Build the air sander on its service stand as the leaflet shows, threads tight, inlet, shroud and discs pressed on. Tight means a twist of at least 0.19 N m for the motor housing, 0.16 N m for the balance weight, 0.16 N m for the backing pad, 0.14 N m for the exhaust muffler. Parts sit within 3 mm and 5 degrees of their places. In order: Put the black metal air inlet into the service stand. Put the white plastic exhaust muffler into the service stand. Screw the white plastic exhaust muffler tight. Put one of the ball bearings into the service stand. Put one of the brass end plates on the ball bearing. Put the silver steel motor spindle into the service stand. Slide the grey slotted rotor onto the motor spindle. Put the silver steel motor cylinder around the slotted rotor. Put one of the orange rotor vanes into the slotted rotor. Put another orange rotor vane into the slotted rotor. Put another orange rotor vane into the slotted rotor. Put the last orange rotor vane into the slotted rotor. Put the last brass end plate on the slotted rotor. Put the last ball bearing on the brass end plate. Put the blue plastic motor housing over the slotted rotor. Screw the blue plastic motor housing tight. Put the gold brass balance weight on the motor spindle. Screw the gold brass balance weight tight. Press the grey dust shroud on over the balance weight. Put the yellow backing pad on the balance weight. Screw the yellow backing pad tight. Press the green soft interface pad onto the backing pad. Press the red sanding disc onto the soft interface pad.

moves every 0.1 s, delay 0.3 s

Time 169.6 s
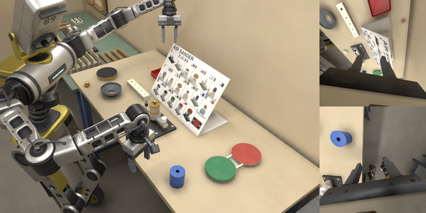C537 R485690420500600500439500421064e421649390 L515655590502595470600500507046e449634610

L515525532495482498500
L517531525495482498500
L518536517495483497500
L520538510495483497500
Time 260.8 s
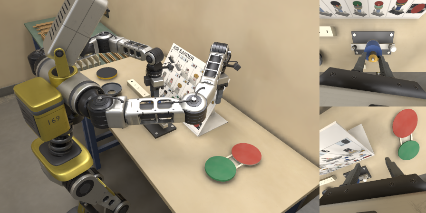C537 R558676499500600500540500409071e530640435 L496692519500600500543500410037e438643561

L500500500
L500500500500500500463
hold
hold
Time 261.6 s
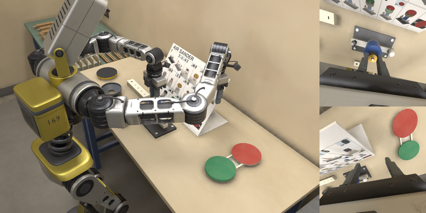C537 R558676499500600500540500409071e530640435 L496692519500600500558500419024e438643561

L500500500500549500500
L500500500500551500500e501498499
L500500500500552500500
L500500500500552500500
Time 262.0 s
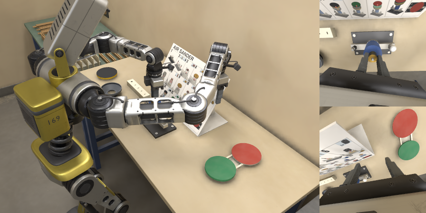C537 R558676499500600500540500409071e530640435 L497692519500600500523500403025e438643561

L500501501500551500500
L500501501500548500500
L500501501500531500500e500496500
hold
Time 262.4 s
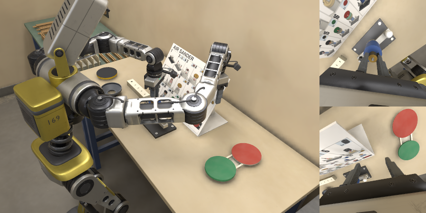C537 R558676499500600500540500409071e530640435 L497692519500600500451500413025e439643561

hold
hold
hold
L500501501501501500513
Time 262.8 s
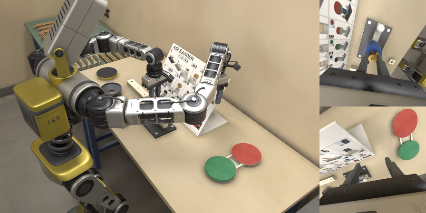C537 R558676499500600500540500409071e530640435 L497692519500600500423500436024e438642561

hold
hold
hold
L500500500500500500500
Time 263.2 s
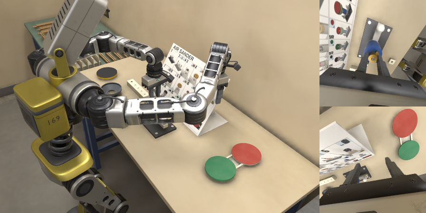C537 R558676499500600500540500409071e530640435 L497693519500600501423500436037e439642561

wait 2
L500500499500479500500
L500500499500457500500
L500500500500449500500
L500500500500449500500
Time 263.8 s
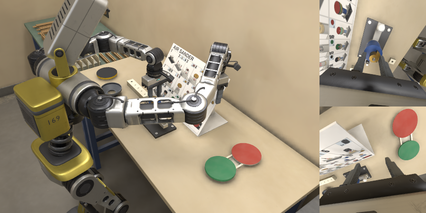C537 R558676499500600500540500409071e530640435 L497693519500600500425500434037e439642561

L500500500500449500500
L500501500500449500500e499499501
L500501500500448500500
L500500501500448500500
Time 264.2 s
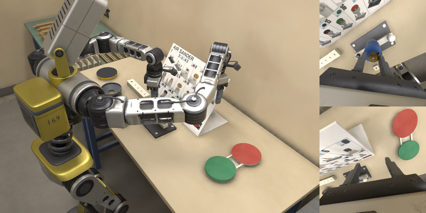C537 R558676499500600500540500409071e530640435 L497692519500600500500500400037e439643561

L500500501500449500500
L500501500500449500500e500496500
L500501499500448500500
L501500500501448500500
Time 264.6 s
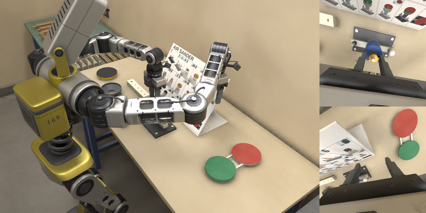C537 R558676499500600500540500409071e530640435 L496692519500600500562500421037e439643561

L501500501500449500500
L500500500500449499500
L500500500500448499500
L500500500500452500500e500498500
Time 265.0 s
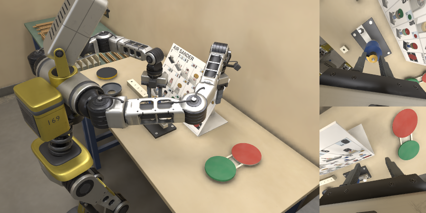C537 R558676499500600500540500409071e530640435 L497693519500600500600500496037e439642561

L500500500500470500500
L500500500500489500500
hold
hold
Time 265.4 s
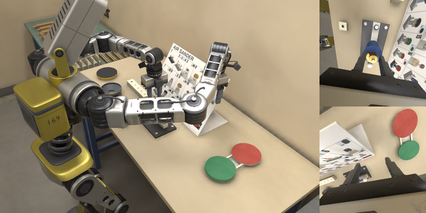C537 R558675499500600500540500409071e530640435 L496692519500600500584500554037e438642561

L500500500500500500463
hold
hold
hold
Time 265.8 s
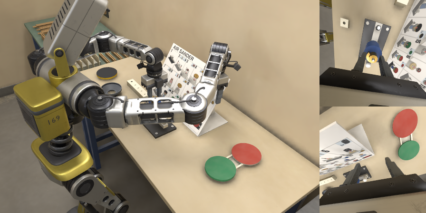C537 R558676499500600500540500409071e530640435 L496693519500600500582500557037e438642561

L502500501501504499500
L502500501501523499500
L502501501500543499500
L502501501500553499500
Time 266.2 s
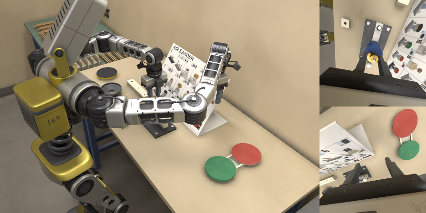C537 R558676499500600500540500409071e530640435 L496693518499600499582501557031e438642561

L501501500500556500500e501499499
L500501499500557500500
L500501500500557500500
L500501501500556500500
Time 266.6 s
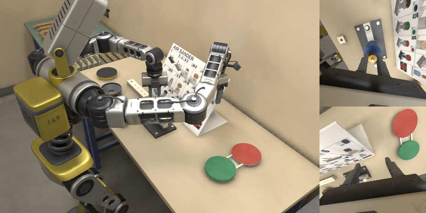C537 R558676499500600500540500409071e530640435 L497692519500600500600500500025e438643561

L500501500500556500500e501499499
L500501500500556500500
L499501500500556500500
L499501500500556500500
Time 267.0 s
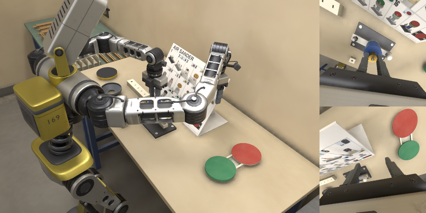C537 R558676499500600500540500409071e530640435 L497692519500600500568500426024e439643561

L500501500500557500500e501499499
L500501500500556500500
L500501500500556500500
L500501501500556500500
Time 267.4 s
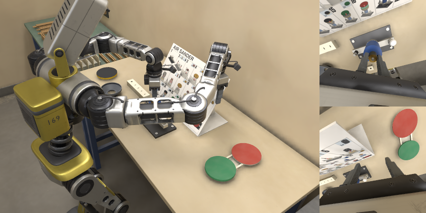C537 R558676499500600500540500409071e530640435 L497692519500600500482500402025e438643561

L500501501501557500500e501498499
L500501500501557500500
L500501500500556500500
L500502500500556500500
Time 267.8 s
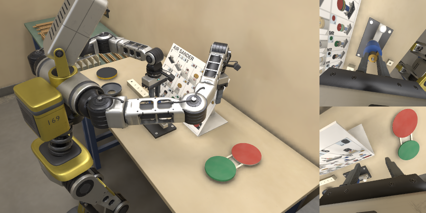C537 R558675499500600500540500409071e530640435 L496692519500600500416500446025e439643561

L500502501500556500500e499499501
L500502501500556500500
L500502501500553500500
L500502500500534500500
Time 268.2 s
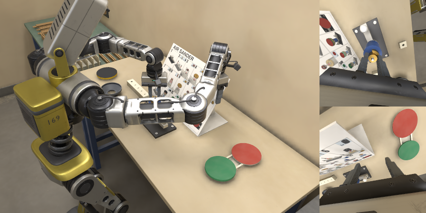C537 R558675499500600500540500409071e530640435 L496692518500600500401500514024e439643561

L500502500501513500500
hold
L499502500500501500500
hold
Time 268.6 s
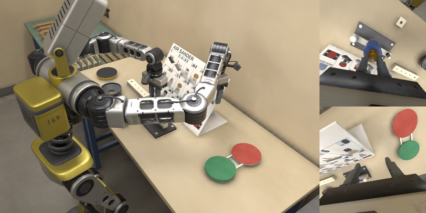C537 R558676499500600500540500409071e530640435 L497692519500600500426500567024e439643561

L500500500500500500500
hold
hold
hold
L500500500500501500513
